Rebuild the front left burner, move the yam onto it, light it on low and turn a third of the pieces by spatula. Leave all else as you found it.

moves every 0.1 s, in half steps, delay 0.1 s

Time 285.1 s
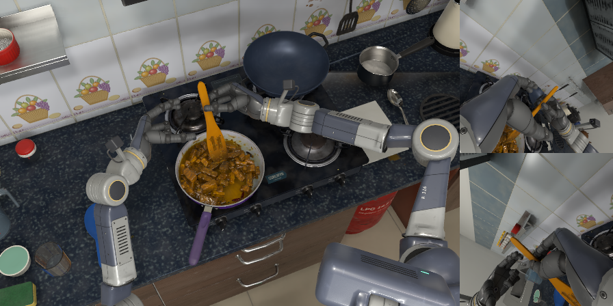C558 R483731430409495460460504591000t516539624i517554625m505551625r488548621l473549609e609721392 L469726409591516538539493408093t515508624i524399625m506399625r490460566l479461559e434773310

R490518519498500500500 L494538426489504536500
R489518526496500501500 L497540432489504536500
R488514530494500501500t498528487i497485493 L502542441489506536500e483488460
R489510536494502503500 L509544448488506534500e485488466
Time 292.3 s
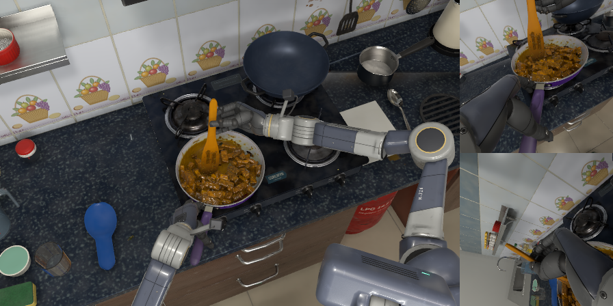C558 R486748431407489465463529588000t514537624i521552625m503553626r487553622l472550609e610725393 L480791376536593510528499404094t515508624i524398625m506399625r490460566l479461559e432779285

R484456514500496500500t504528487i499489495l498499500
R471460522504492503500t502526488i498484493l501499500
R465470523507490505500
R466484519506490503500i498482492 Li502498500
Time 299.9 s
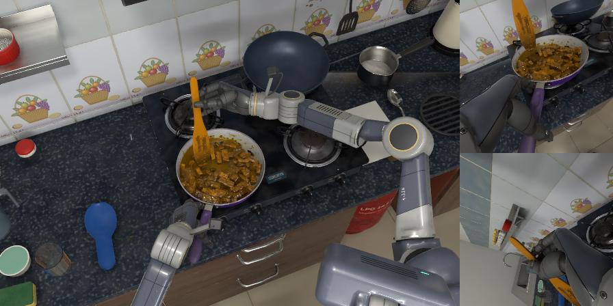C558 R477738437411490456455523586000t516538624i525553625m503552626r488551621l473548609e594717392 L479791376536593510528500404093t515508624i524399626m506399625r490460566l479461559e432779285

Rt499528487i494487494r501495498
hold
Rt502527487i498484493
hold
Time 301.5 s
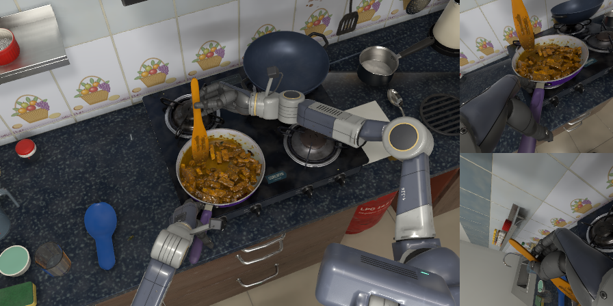C558 R477738437411490456455523586000t514538624i522554625m503552626r488551621l473548609e594717392 L479791376536593510528500404093t515508624i524399626m506399625r490460566l479461559e432779285

hold
hold
Rt503527488i497483492m502491495r500497499 Li500500501
hold
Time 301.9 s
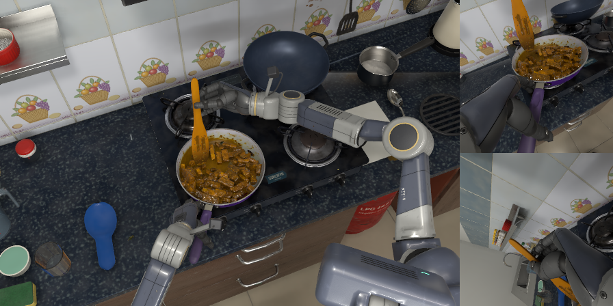C558 R477738437411490456455523586000t514538624i522554625m503552626r488551621l473548609e594717392 L480791376536593510527500404093t515508624i523399625m506399625r490460566l479461559e432779285

Li501500501
hold
Li501501500
hold
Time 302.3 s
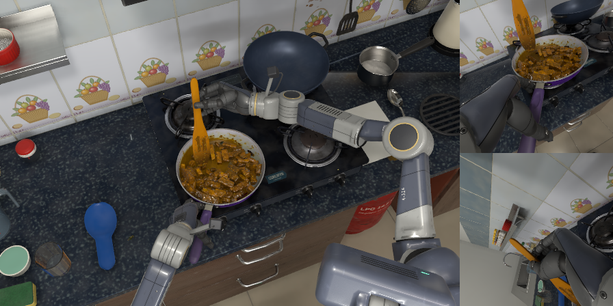C558 R477738437411490456455523586000t515538624i521554625m504552626r488550622l473548609e594717392 L479791376536593510527500404094t515508624i524398626m506399625r490460566l479461559e432779285

Li500501500
hold
hold
Li501501500
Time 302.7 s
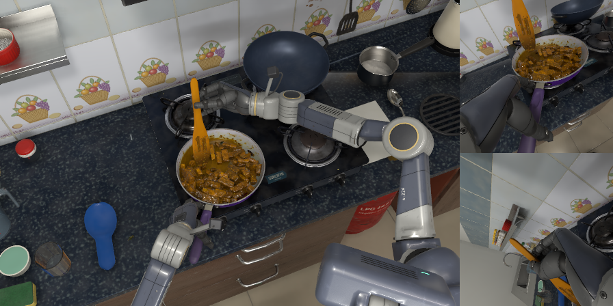C558 R477738437411489456455523586000t515538624i521554625m504552626r488550622l473548609e594717392 L479791376536593510527500404093t515508624i524399625m506399625r490460566l479461559e432779285

hold
hold
hold
Li500501501
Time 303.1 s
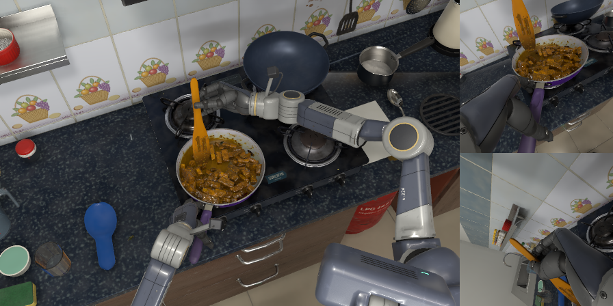C558 R477738437411490456455523586000t515538624i521554625m504552626r488550622l473548609e594717392 L479791376536593510527500404093t515508624i524399625m506399625r490460566l479461559e432779285

hold
hold
hold
Rm500490494r501496499
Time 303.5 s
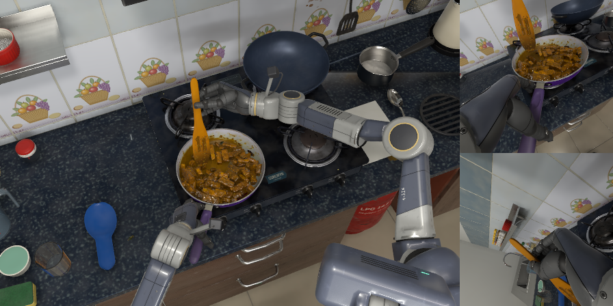C558 R477738437411490456455523586000t515538624i521554625m504552626r488550622l473548609e594717392 L479791376536593510527500404093t515508624i524398626m506399625r490460566l479461559e432779285

Li501502500
hold
Rt504527488m502493496 Li501502499
hold
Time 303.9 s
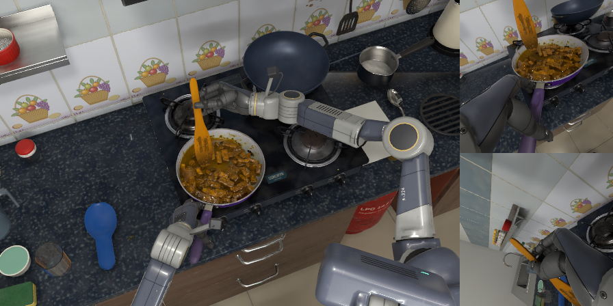C558 R477738437411490456455523586000t515538624i521554625m502551625r488549622l473548609e594717392 L479791376536593510527500404093t515508624i524400626m506399625r490460566l479461559e432779285

hold
Rm501491496 Li501500500
Li500500501
Li500500501
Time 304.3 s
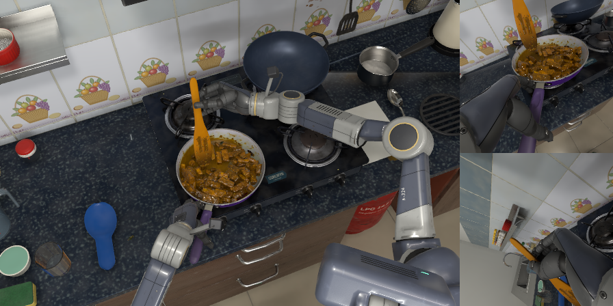C558 R477738437411490456455523586000t515538624i521554625m504552625r488549622l473548609e594717392 L479791376536593510527499404093t515508624i524400625m506399625r490460566l479461559e432779285

hold
hold
hold
Li501500500
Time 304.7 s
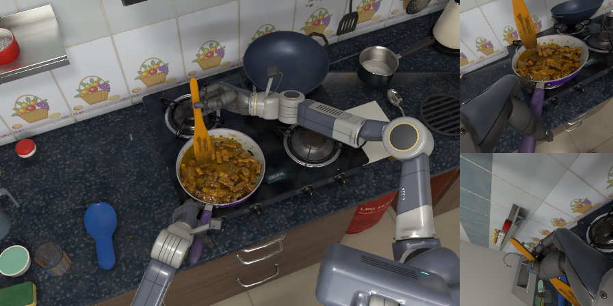C558 R477738437411490456455523586000t515538624i521554625m504551626r488549622l473548609e594717392 L479791376536593510527500404093t515508624i524399625m506399625r490460566l479461559e432779285

hold
hold
hold
hold
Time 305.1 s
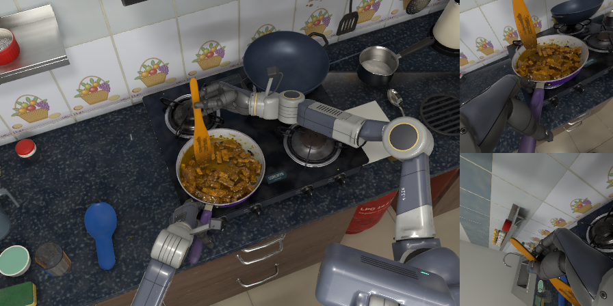C558 R477738437411490456455523586000t515538624i521554625m504551626r488549622l473548609e594717392 L479791376536593510527500404093t515508624i524399625m506399625r490460566l479461559e432779285

hold
hold
hold
hold
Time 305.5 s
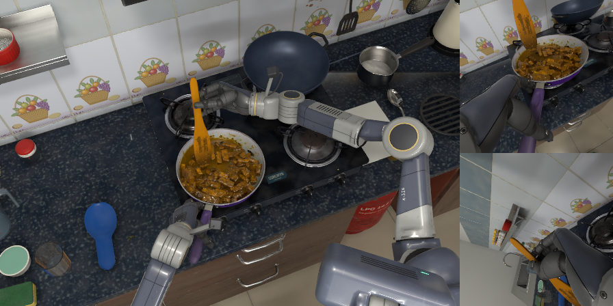C558 R477738437411490456455523586000t515538624i521554625m504551626r488549622l473548609e594717392 L479791376536593510527500404093t515508624i524399625m506399625r490460566l479461559e432779285

hold
hold
hold
hold
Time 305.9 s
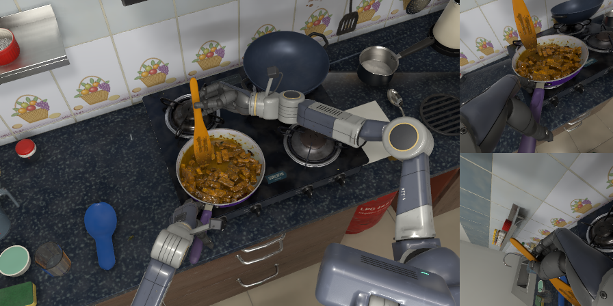C558 R477738437411490456455523586000t515538624i521554625m504551626r488549622l473548609e594717392 L479791376536593510527500404093t515508624i524399625m506399625r490460566l479461559e432779285

hold
hold
hold
hold
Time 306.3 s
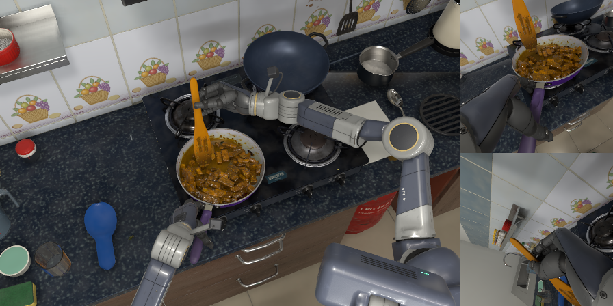C558 R477738437411490456455523586000t515538624i521554625m504551626r488549622l473548609e594717392 L479791376536593510527500404093t515508624i524399625m506399625r490460566l479461559e432779285

Li500500501
hold
hold
hold
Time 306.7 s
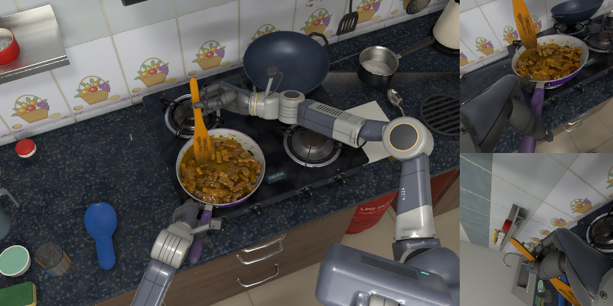C558 R477738437411490456455523586000t515538624i521554625m504551626r488549622l473548609e594717392 L479791376536593510527500404093t515508624i524399626m506399625r490460566l479461559e432779285

hold
hold
hold
hold
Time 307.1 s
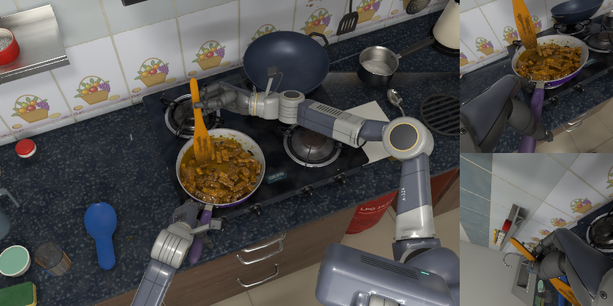C558 R477738437411490456455523586000t515538624i521554625m504551626r488549622l473548609e594717392 L479791376536593510527500404093t515508624i524399626m506399625r490460566l479461559e432779285

Re490492497
R504498498e485486496 Li500501499
R523498503497508508500e517508504
R548500514494518517500e558538511
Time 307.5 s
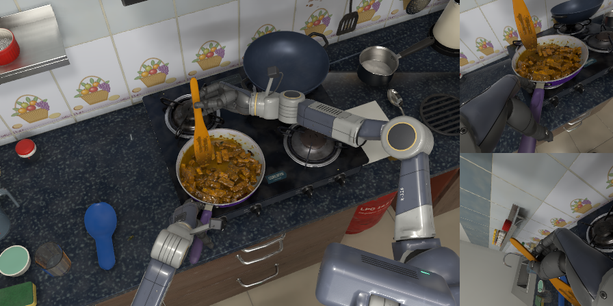C558 R477738437411489457455523586000t515538624i521554625m504551626r488549622l473548609e593715391 L479791376536593510527500404093t515508624i523400625m506399625r490460566l479461559e432779285

R567502520492524519500e580558512
R573500519493524521500 Li500499501
R570500511495524521500
R563500506498526518500e574606494 Li501500501
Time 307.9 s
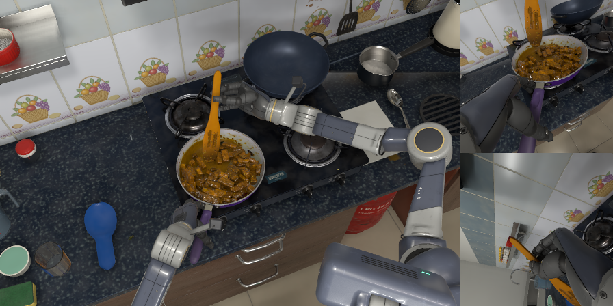C558 R491738442407473474468522592000t515538624i521554625m504551626r488549622l473548609e609727393 L480791376536593510527500404094t515508624i523398625m506399625r490460566l479461559e432779285

R557500501500524516500e559608486
R552500497500522514500e540588485
R550498494502524512500e530536486 Li501502500
R547500490503526508500e527494488
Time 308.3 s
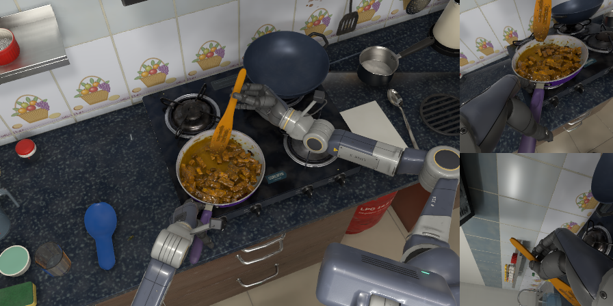C558 R503738443408462491482521596000t515538624i521554625m504551626r488549622l473548609e623748391 L480791376536593510527500404094t515508624i524398626m506399625r490460566l479461559e432779285

R541500491502526504500e517472494
R535500491502526502500e510464499
R531500492502526500500e504462498
R525498491502526498500
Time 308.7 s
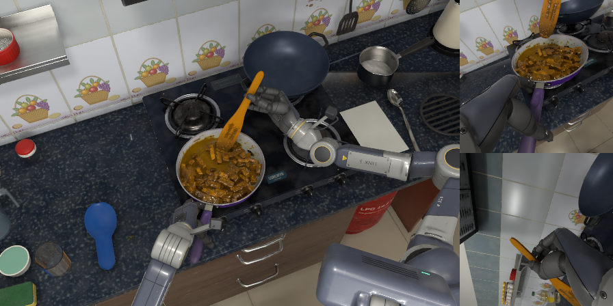C558 R512738443409460509501519598000t515538624i521554625m504551626r488549622l473548609e628743389 L480791376536593510528500404093t515508624i524399625m506399625r490460566l479461559e432779285

R521496489501526494500
R515496490501526490500
R507494495500526486500 Li500501500
R502496498498524484500
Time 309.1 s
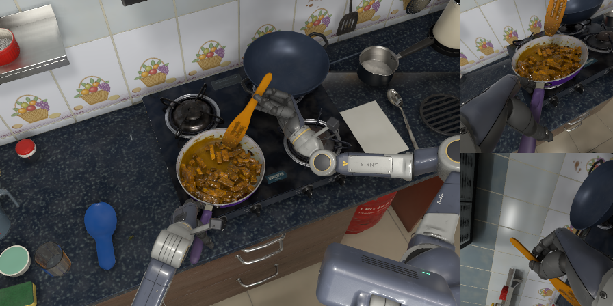C558 R516738442410466527522517596000t515538624i521554625m504551626r488549622l473548609e627734389 L480791376536593510527500404093t515508624i524399625m506399625r490460566l479461559e432779285

R498496500496524482500
R494496503493526479500e458456505
R491496507493526477500e459474507
R487498512491526477500e453478508
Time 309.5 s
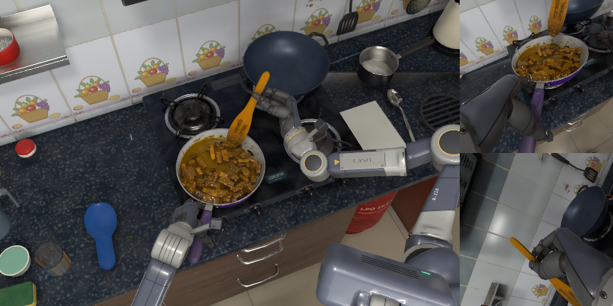C558 R515738443413481544542515589000t515538624i521554625m504551626r488549622l473548609e620724390 L480791376536593510527500404093t515508624i524399625m506399625r490460566l479461559e432779285

R488500516489526477500e453488510
R488502520487524477500
R492504515490518483500 Li501501501
hold
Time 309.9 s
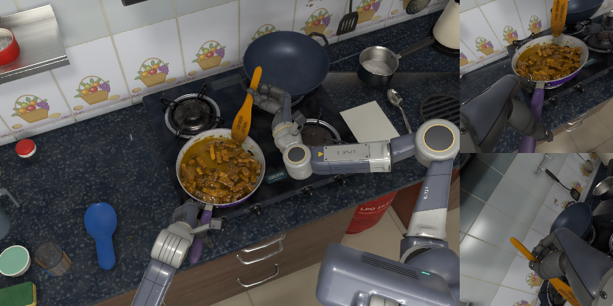C558 R512739448420499560560514579000t516538624i521554625m504551626r488549622l473548609e610720391 L480791376536593510527500404093t515508624i524399625m506399625r490460566l479461559e432779285

R502500498498502498500
hold
Rt502526488m501491495 Li500501500
hold
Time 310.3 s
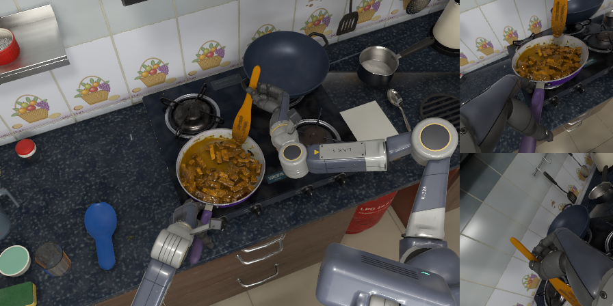C558 R512740448422502562562513577000t516538624i521554625m504551626r488549622l473548609e608719391 L480791376536593510527500404093t515508624i524399626m506399625r490460566l479461559e432779285

hold
R502504498
R502514498
R504522501
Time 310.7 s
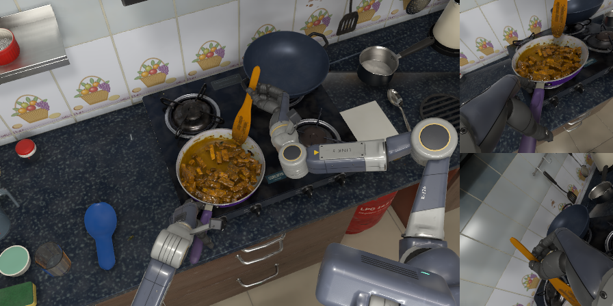C558 R512741448422502562562514577000t516538624i521554625m504551626r488549622l473548609e608719391 L480791376536593510527500404093t515508624i524399625m506399625r490460566l479461559e432779285

R509526507
R516522514
R521514521
R519510520
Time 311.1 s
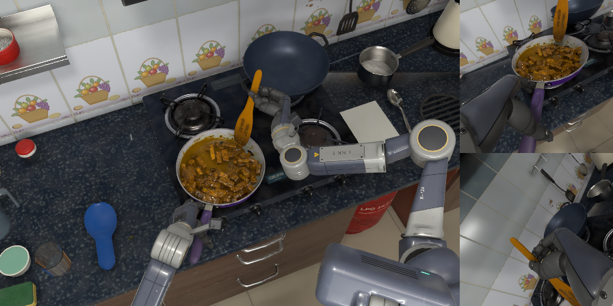C558 R514746451422502562562514577000t516538624i521554625m504551626r488549622l473548609e608722392 L479791376536593510527500404093t515508624i524399625m506399625r490460566l479461559e432779285

R511514511
R502520500
R495524491
R492524485
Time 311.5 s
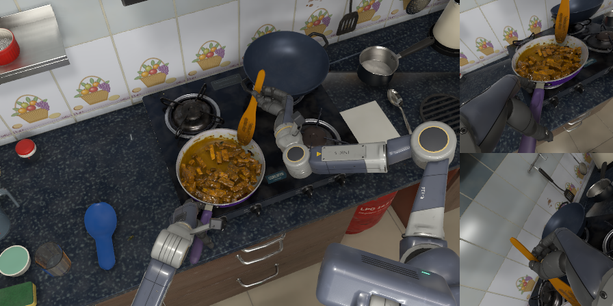C558 R516750453422502562562514577000t516538624i521554625m504551626r488549622l473548609e610724392 L480791376536593510527500404093t515508624i524399625m506399625r490460566l479461559e432779285

R489522481
R487518476500500502500
R482524470494498503500
R476524473489498506500t497525488m500490494
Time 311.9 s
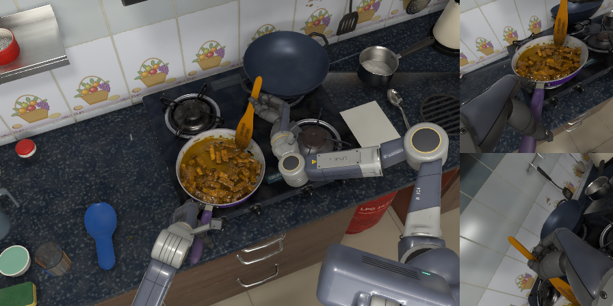C558 R513753450422500563562514577000t520539624i521554625m505551626r488550622l473548609e607727394 L480791376536593510527500404093t515508624i524399626m506399625r490460566l479461559e432779285

R473518479483500512500
R472512486482500514500t496525489m501491495r501495498 Li500499500
R474508487485500512500m502493496
R480506486489500507500
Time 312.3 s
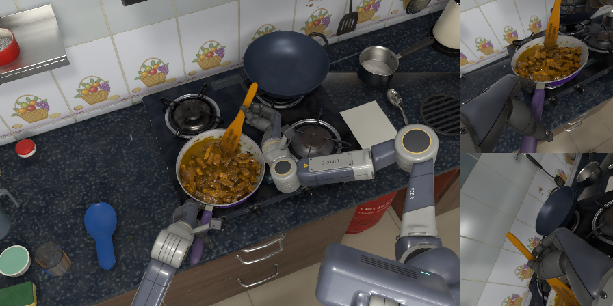C558 R507757446422501562560527575000t519539624i521553625m504551625r488549622l473548609e603730395 L480791376536593510527500404093t515508624i524399626m506399625r490460566l479461559e432779285

R484502488491500507500t495525488m500491495r500498499
R484498488
R482494484
R479488481t494526488m501493496
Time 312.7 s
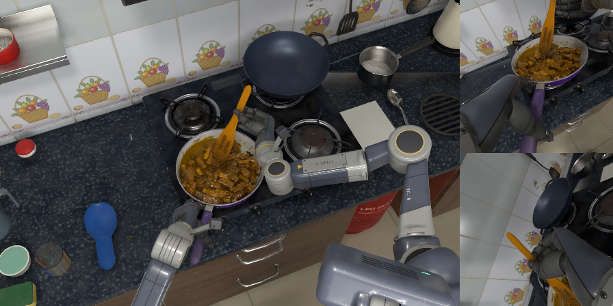C558 R503758443422501562559534574000t518539624i520553625m503551625r488548621l473548609e599732395 L480791376536593510527500404094t515508624i524398626m506399625r490460566l479461559e432779285

R479484479
R477480481
R480476482
R498486496
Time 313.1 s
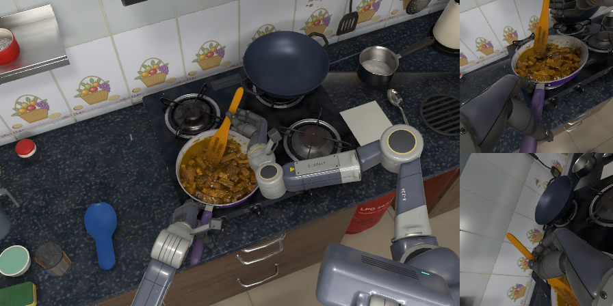C558 R498754439422501562559534574000t518539624i520553625m503551625r488548622l473548609e594731395 L480791376536593510527500404094t515508624i524398626m506399625r490460566l479461559e432779285

R522502513t493525488
R535518522
R535526522
R515520506
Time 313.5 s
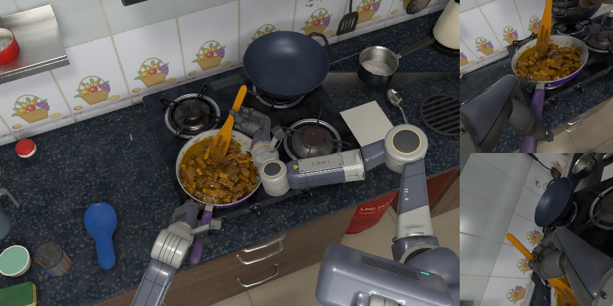C558 R502756442422501562559534573000t517538624i520553625m503551625r488549622l473548609e597731395 L480791376536593510527500404094t515508624i524398626m506399625r490460566l479461559e432779285

R486508486
R471498478
R471490478t492525488r500497498
R477486479
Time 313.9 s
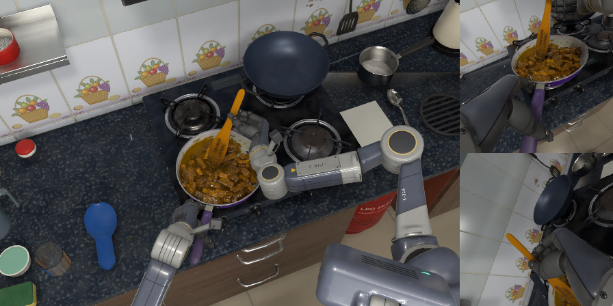C558 R499758440422501562559534574000t517538624i520553625m503551625r488549622l473548609e595733396 L479791376536593510527500404094t515508624i523398626m506399625r490460566l479461559e432779285

R479484481
R481480480
R482476482
R491472489
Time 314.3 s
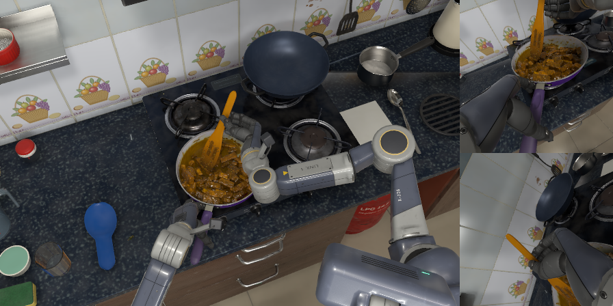C558 R494754436422501562559534574000t517538624i520553625m503551625r487549621l473548609e590732395 L480791376536593510527500404094t515508624i523398626m506399625r490460566l479461559e432779285

R501470496
R508462501
R510454503t491525488
R518452502502502500500
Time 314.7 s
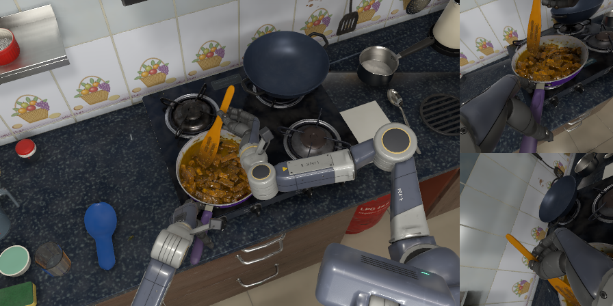C558 R494747436422501562559534573000t516538624i520553625m503551625r487549621l473548609e590728395 L480791376536593510527500404094t515508624i523398626m506399625r490460566l479461559e432779285

R528452496505506495500
R531464494507508493500
R529480492509508493500
R519492493507506495500
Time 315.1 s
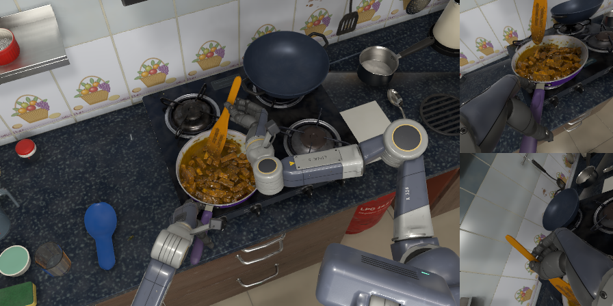C558 R499738436424502565563528572000t515538624i520553625m503551625r487550621l473548609e593723394 L480791376536593510527500404094t515508624i523398626m506399625r490460566l479461559e432779285

R510496497504504498500
hold
hold
hold
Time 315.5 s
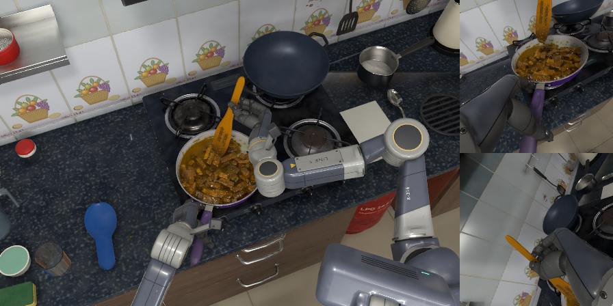C558 R501738435426502567566525571000t514538624i520553625m503552625r487550622l473548609e593721393 L480791376536593510527500404094t515508624i523398626m506399625r490460566l479461559e432779285

hold
hold
hold
hold
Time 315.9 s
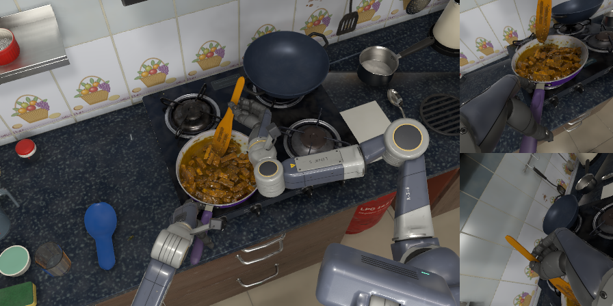C558 R501738435426502567565525571000t514538624i520553625m503552625r487550622l473548609e593721393 L480791376536593510527500404094t515508624i523398626m506399625r490460566l479461559e432779285

hold
hold
hold
R526496486505510493500
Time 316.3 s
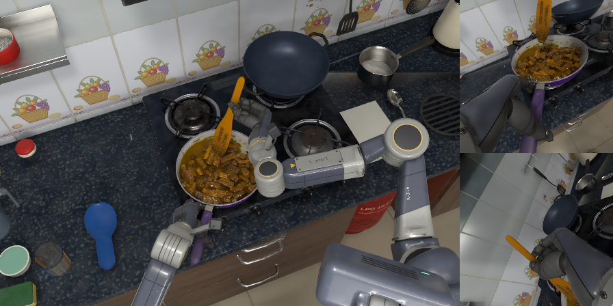C558 R501738435426502567565525571000t514538624i520553625m503552625r487550622l473548609e593721393 L480791376536593510527500404094t515508624i523398626m506399625r490460566l479461559e432779285

R551494475510520485500
R561496470514524480500 Lt499499500
R559500472514524480500
R551514477512522482500
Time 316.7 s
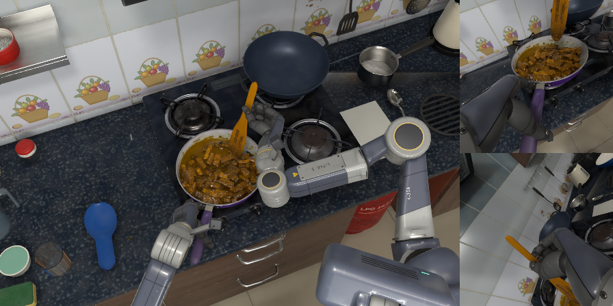C558 R511737431436504577577512563000t514538624i520553625m503552625r487550622l473548609e593718392 L480791376536593510527500404093t515507624i523398626m506399625r490460566l479461559e432779285

R544528482510520485500 Lt499500500
R533534490507512491500
R524528497 Lt500501500
R529520502502502498500
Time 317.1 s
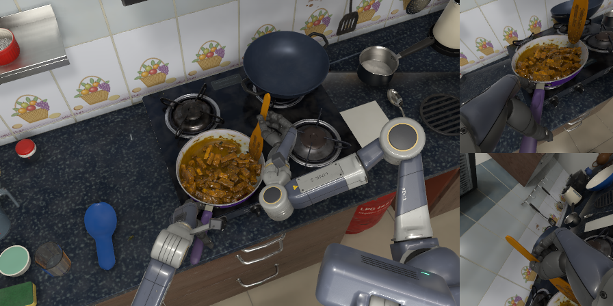C558 R519743428445504584584501555000t514538624i520553625m503552625r487550622l473548609e591718392 L479791376536593510527500404093t515507624i524398626m506399625r490460566l479461559e432779285

R535514504503502494500
R525518503e506494497
R506522499e490494497
R494524497e475496497
